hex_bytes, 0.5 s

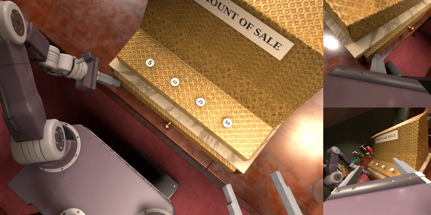R 181 640 -6, -28 20 94, 94 26 22, 110. L -188 975 340, 64 76 -4, -6 0 -100, 0. Camera 2060, -2 97 25, 100 2 0

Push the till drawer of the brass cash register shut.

80782382180080080000070793853C8017FF7FCA2E
